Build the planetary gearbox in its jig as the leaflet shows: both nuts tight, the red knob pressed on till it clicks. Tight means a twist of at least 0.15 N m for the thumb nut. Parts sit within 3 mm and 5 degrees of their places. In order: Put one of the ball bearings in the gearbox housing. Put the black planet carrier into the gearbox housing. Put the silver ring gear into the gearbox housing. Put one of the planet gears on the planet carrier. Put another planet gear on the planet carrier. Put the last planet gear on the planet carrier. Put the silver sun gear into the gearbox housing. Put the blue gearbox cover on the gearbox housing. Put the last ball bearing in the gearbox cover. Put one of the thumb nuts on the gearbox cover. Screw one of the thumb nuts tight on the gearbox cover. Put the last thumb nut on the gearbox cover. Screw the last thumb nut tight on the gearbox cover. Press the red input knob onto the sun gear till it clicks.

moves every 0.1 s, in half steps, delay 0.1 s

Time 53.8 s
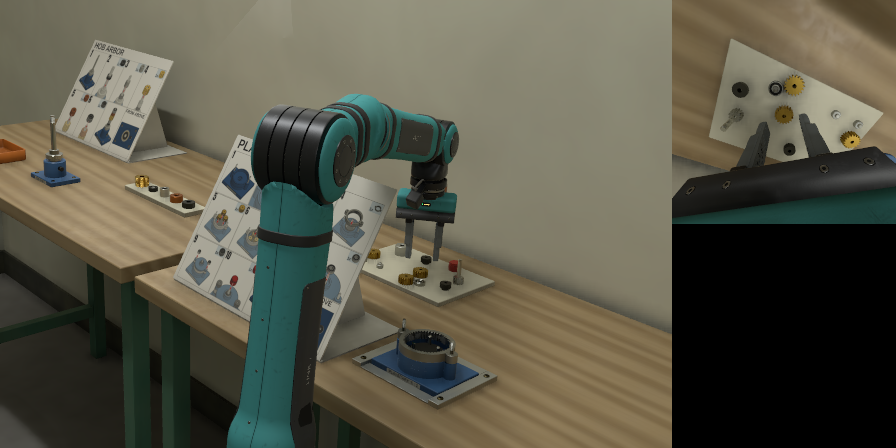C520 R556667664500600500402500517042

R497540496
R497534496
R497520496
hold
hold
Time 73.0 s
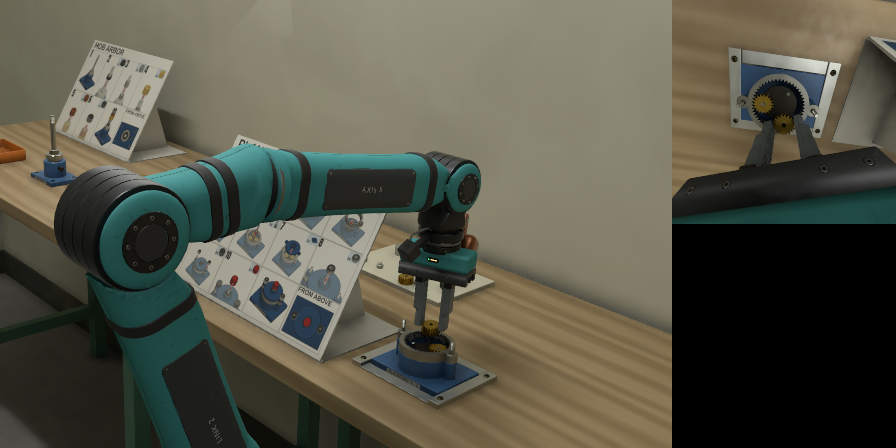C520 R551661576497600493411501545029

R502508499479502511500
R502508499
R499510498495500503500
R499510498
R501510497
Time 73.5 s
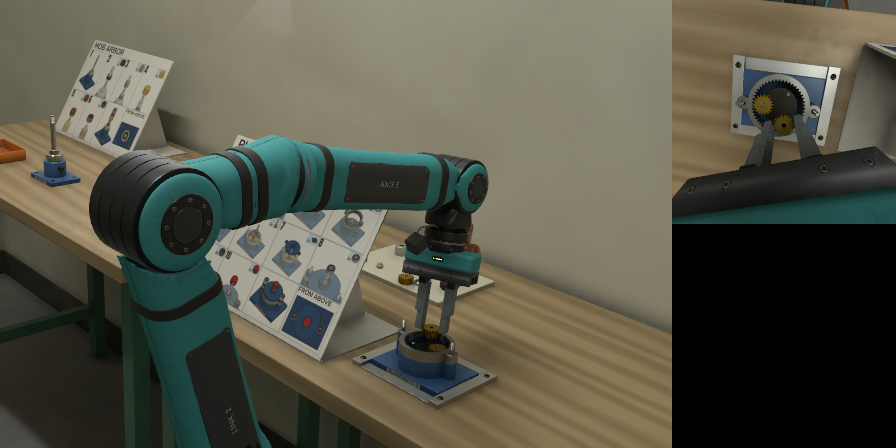C520 R551663577491598481411500546029

R502508499
hold
hold
hold
R503498501
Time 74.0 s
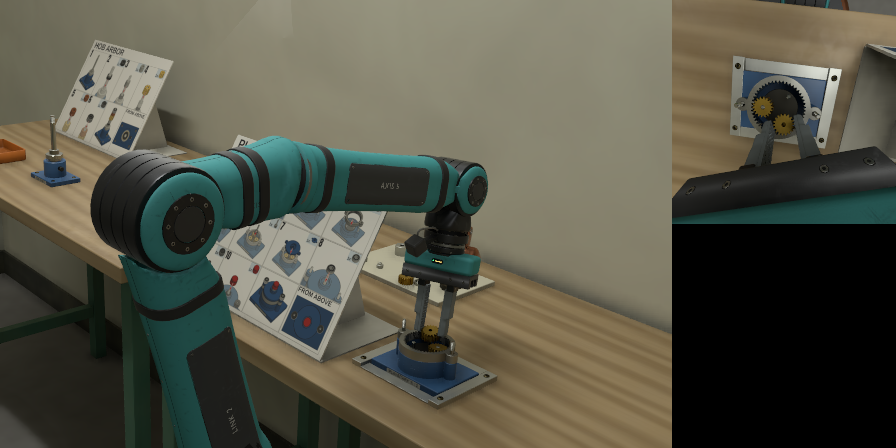C520 R551664576490597480411500546029

R503490501
R503484501
R502480499
hold
hold
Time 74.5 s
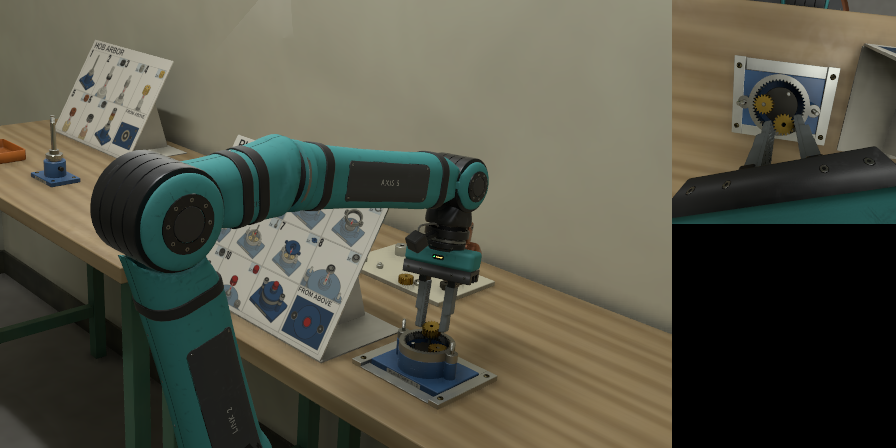C520 R551662577491598481411501546029

R499496498
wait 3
R501500497489496505500
R502502499479492511500
R502504499467490515500
R502504499465492515500
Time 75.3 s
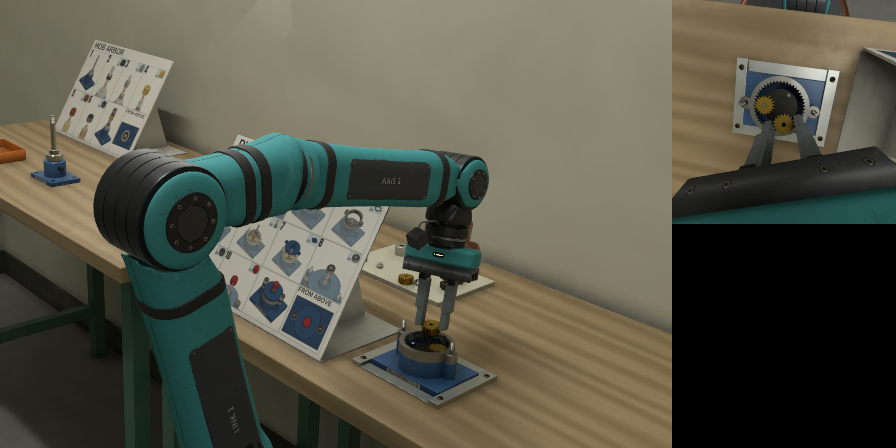C520 R551661576489597476410501544029

R502506499475506512500
R499506498486518508500
R499508498495516503500
R498506496498506501500
R499506498500498500500
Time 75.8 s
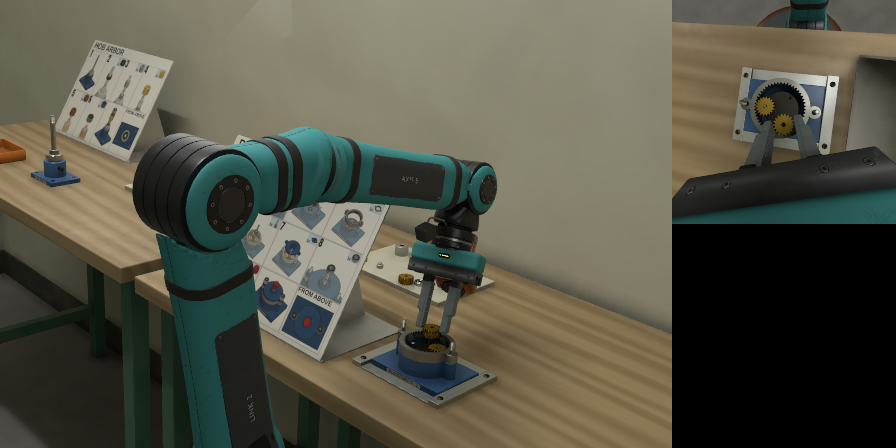C520 R551663577480590462412501547029

hold
hold
hold
R500504500502500499513
hold
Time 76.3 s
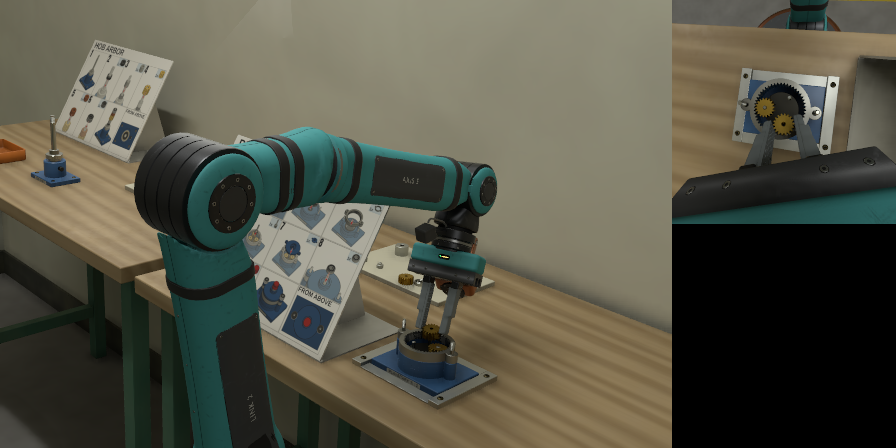C520 R551663576480590461412501547029

hold
hold
hold
hold
R500490496504496500500
R500484496509492500500
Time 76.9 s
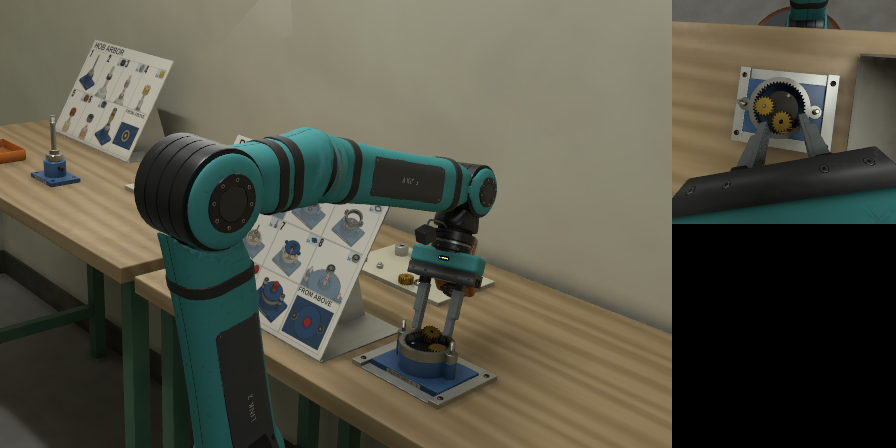C520 R551664577481590462411501547042

R500482496519484497500
R500486496527476495500
R500492496533470495500
R500496496535468496500
R499496496535468497500
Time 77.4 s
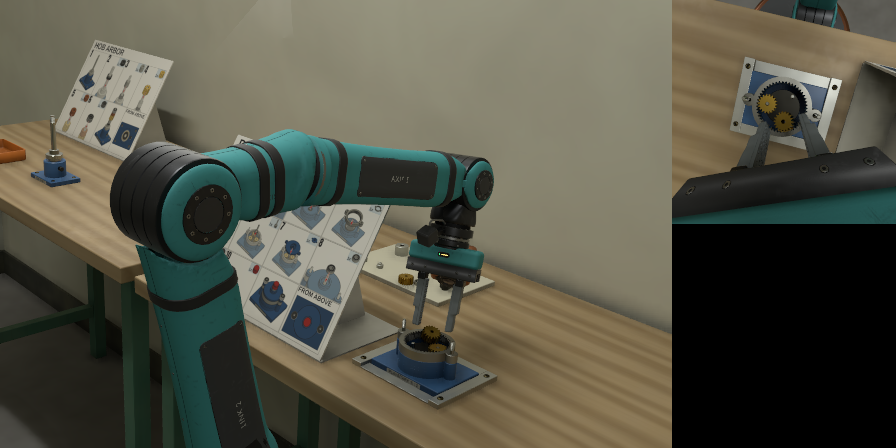C520 R551662576487595473406496534042

R499498496537468496500
R499498496536468496500
R501498496536468496500
R501496496536470496500
R501496496536470496500
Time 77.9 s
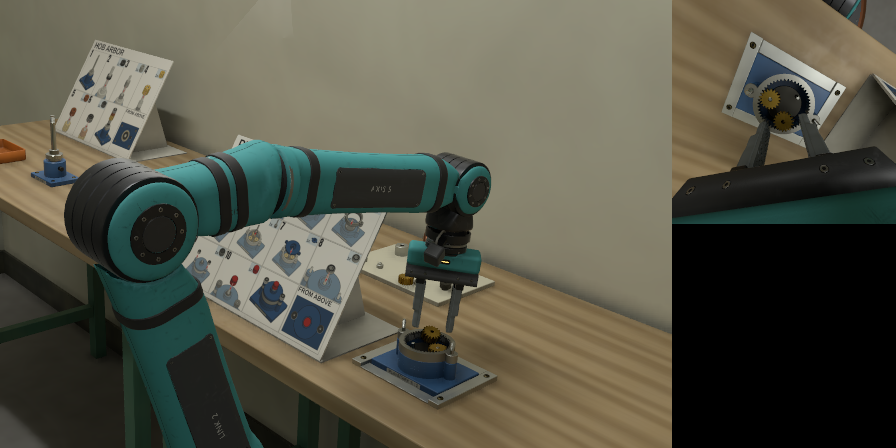C520 R551661576492600496401493510042

R500498496536470497500
R500498496536468497500
R502498496536468496500
R502498496536468496500
R502502498533472496500
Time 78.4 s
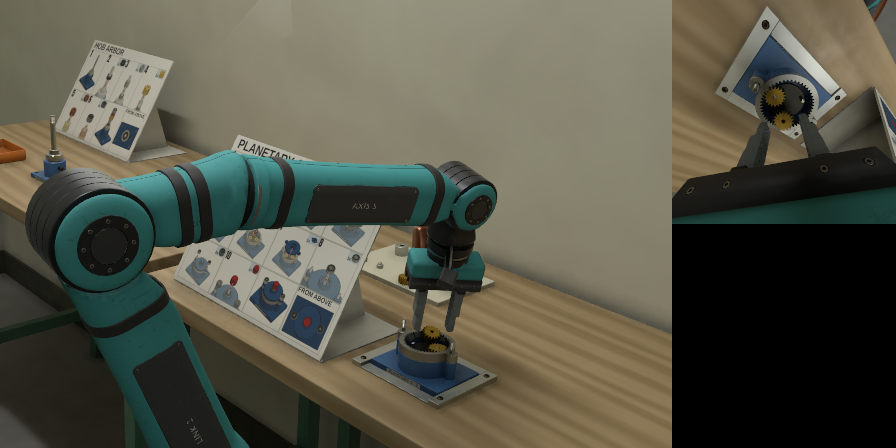C520 R551661575493598519401495487042

R500506500527476496500
R500512500517484497500
R500514502
R499512502
hold
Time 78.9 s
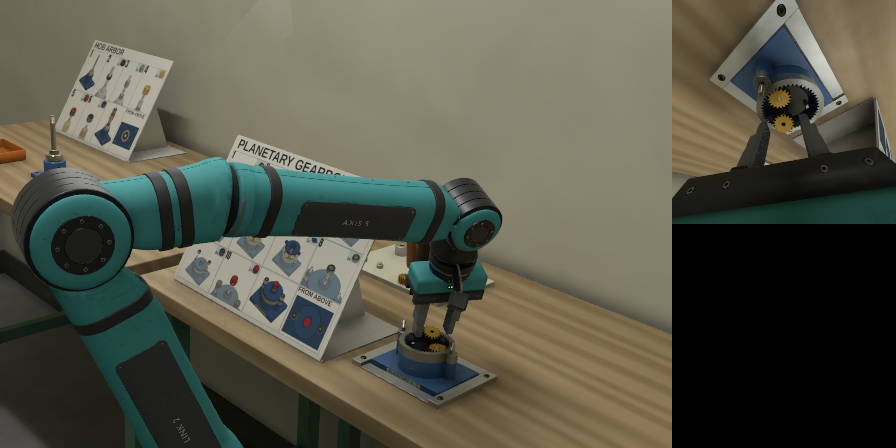C520 R551663576491594532404500473042

hold
hold
R501500498500500500479
hold
hold
hold
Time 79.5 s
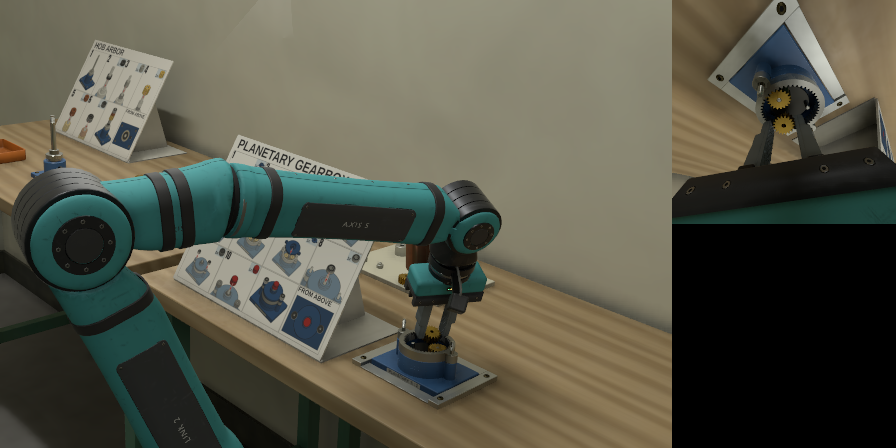C520 R551664576491594532404500473029

R502498499
R503492497
R504484495500502500504
R501480496498510501500
R501480498492518500500
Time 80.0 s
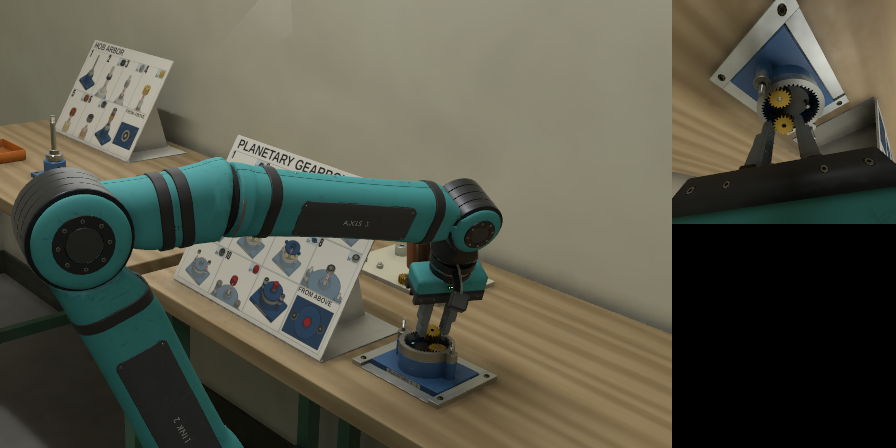C520 R551663575491594532404500474029

R500486500487528501500
R500492500484534498500
R500496500482538499500
R500496500482540499500
R500496502480540498500
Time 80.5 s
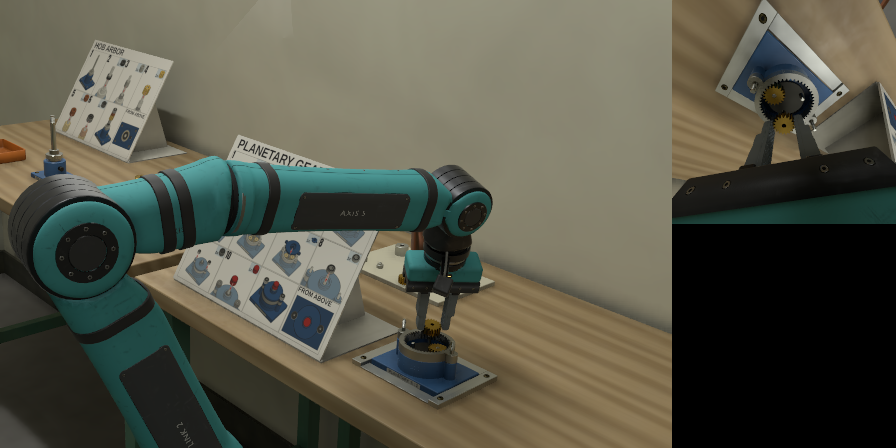C520 R551661576497597524400499494029

R500498502480542499500
R500498502480542499500
R500498502482542500500
R500498502482540499500
R500498500481540498500
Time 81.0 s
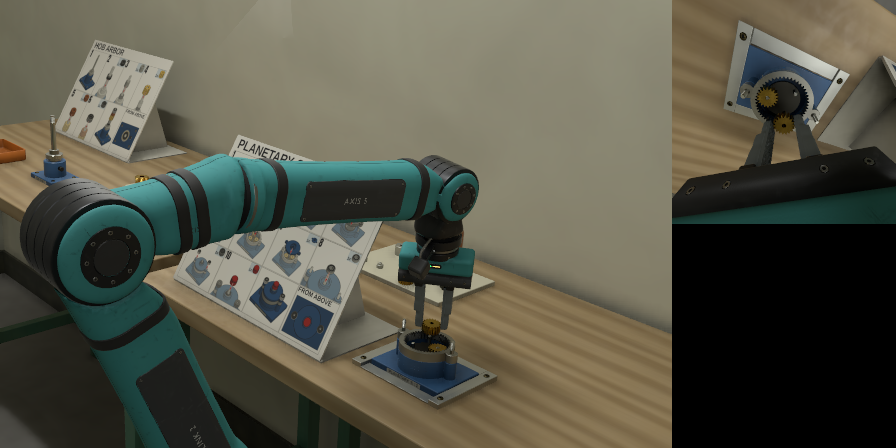C520 R551660576503599510403501523029

R500500500481536499500
R500502500485530499500
R500504500489520500500
hold
hold
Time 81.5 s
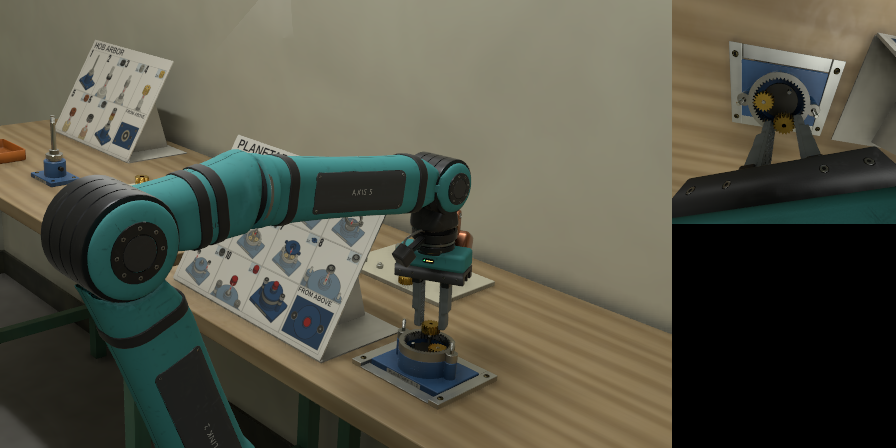C520 R551661577505600498410505544029

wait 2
R502502499
R502508499500502500500
R501512497
R499512498
R499514498
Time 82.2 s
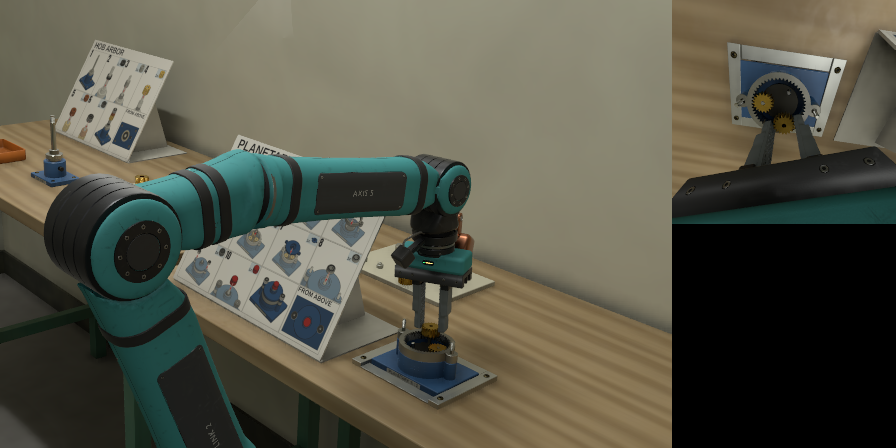C520 R551662577505600498411505545029

R500514500
R502512499
hold
hold
R502500499500500500510
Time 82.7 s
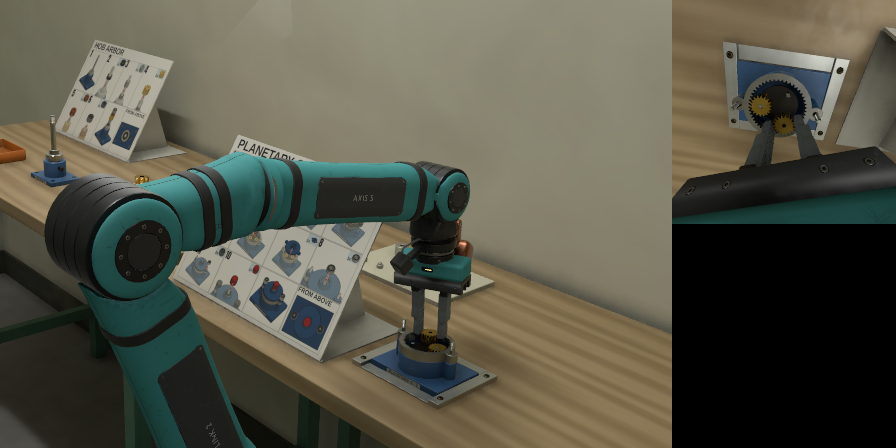C520 R551665577505600498411505545029

R502500499500500500507
hold
hold
hold
hold
R499482498
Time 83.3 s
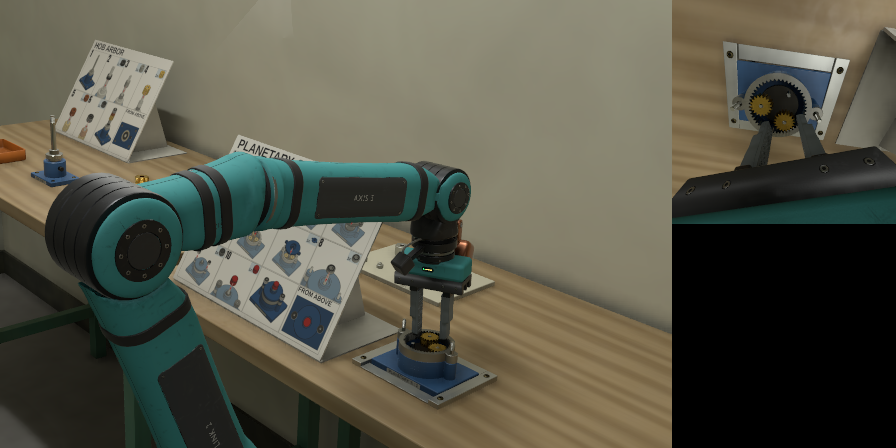C520 R551665577504600498411505545036

R500462500
R504444503502500499500
R510438511504498498500
R528446533510492493500
R548460561513486487500
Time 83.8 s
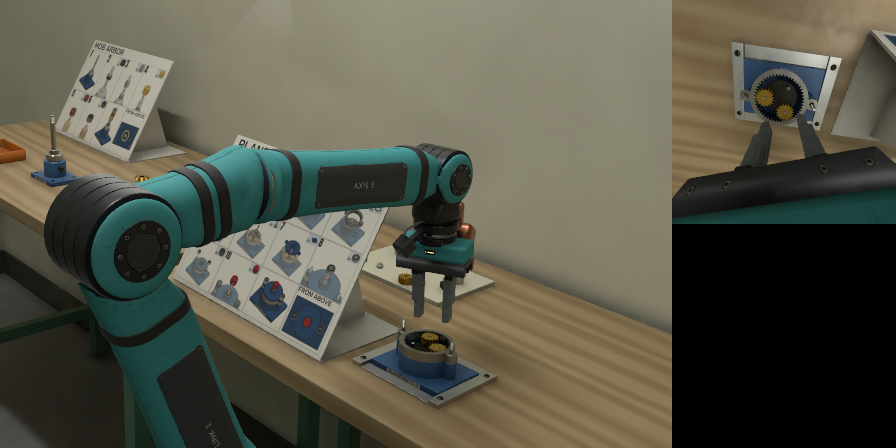C520 R551657578505600499411505545036

R567474587520480481500
R576484606521476479500
R567492619519472483500
R551500628514472486500
R522508632504472494500
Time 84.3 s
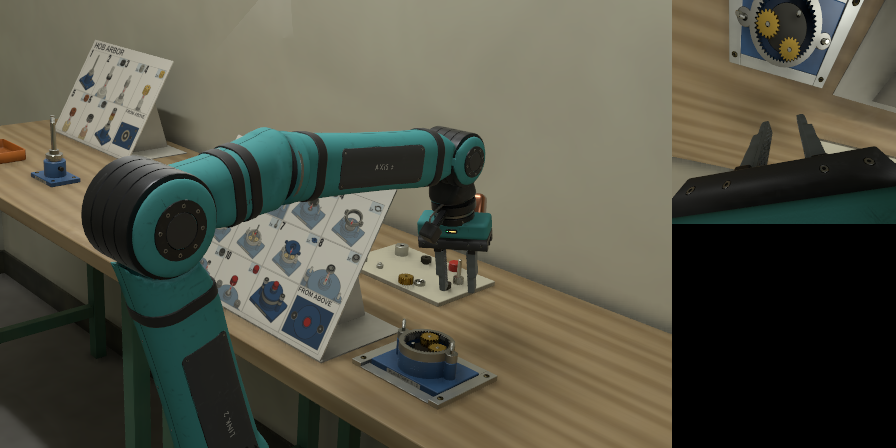C520 R564652596516598512406511532036

R495514631496472499500
R472516630488474508500
R458520627482476510500
R450522623480476512500
R448522621478476514500
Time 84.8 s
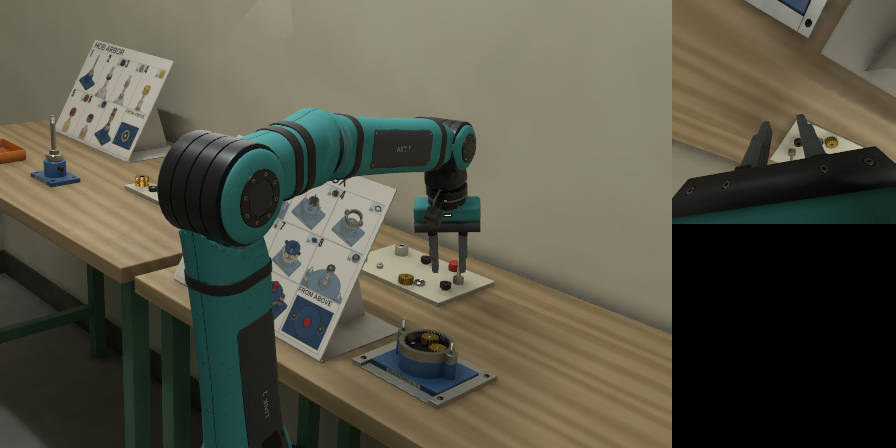C520 R562655623512599509402511513036

R446522621477476513500
R447522621477478514500
R449524616479478513500
R453526604482480512500
R464536575486486510500
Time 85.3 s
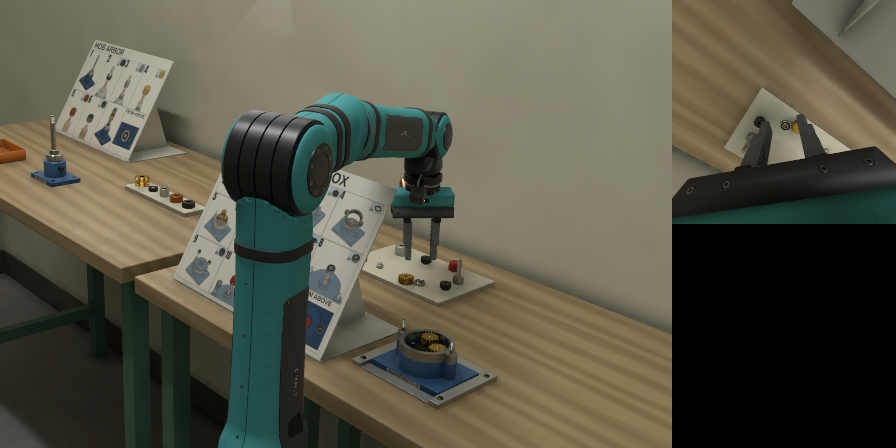C520 R552660647504600494400503496036

R478542543
R489534515
hold
hold
hold
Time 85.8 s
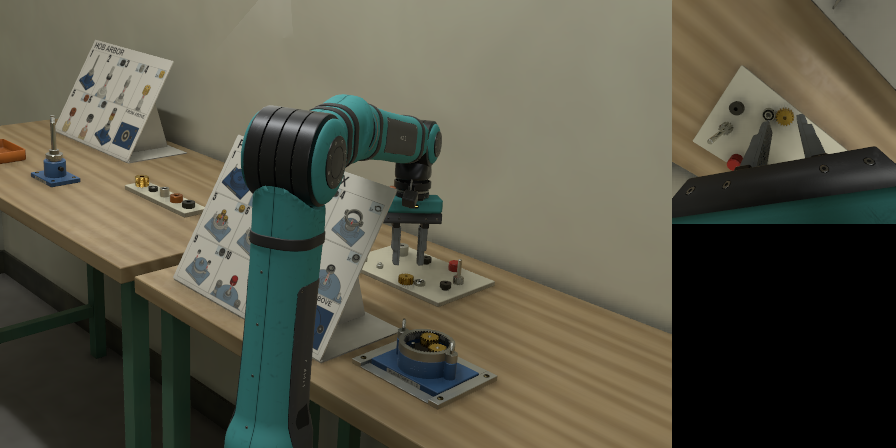C520 R548666655501599489400500492036

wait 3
R498498498
hold
hold
R496514498500498500506
R496532496
R498540496
R498534498
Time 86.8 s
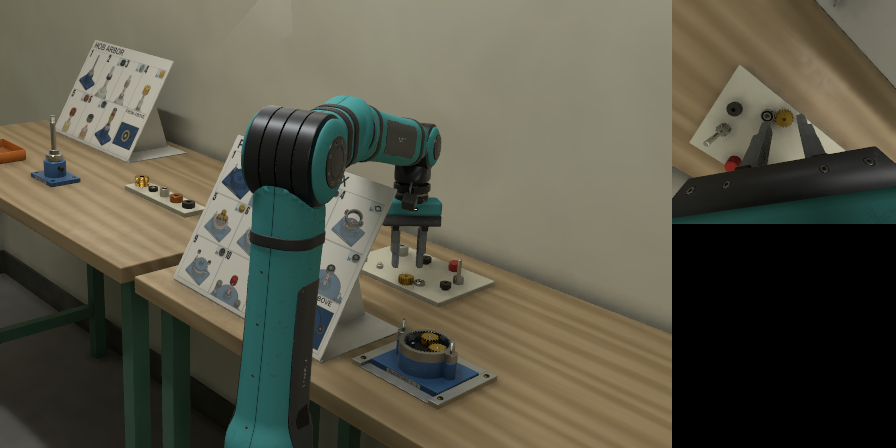C520 R548669655501599489400500491036

R498518498
R498508498
hold
hold
hold
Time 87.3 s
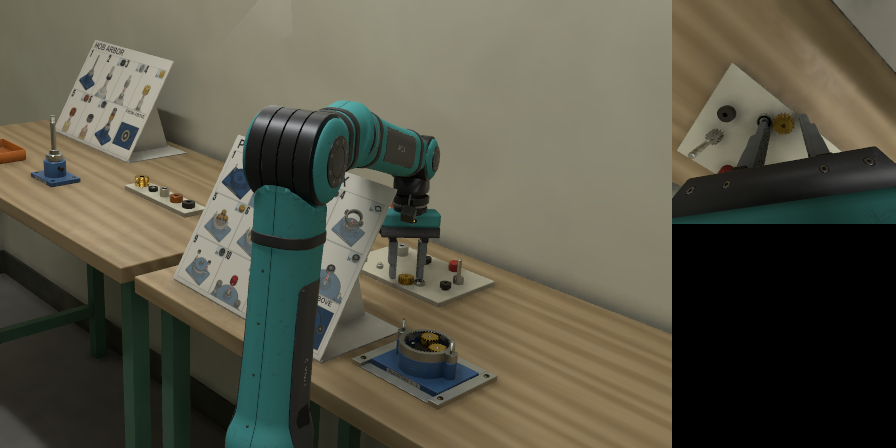C520 R548674655501599489400500491042

hold
hold
R498496498500502500479
hold
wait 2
R500488498
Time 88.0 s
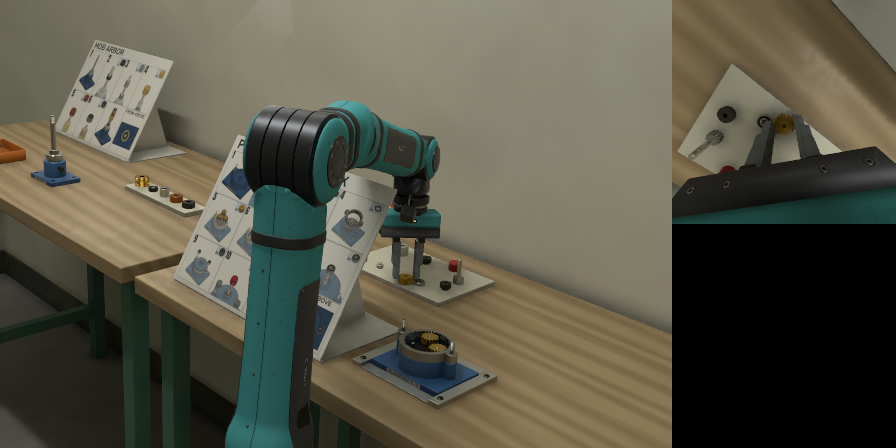C520 R548673655500599489400499492029

R500470498502500498504
R501452494
R503440488
R511440467506504497500
R525448436510510495500
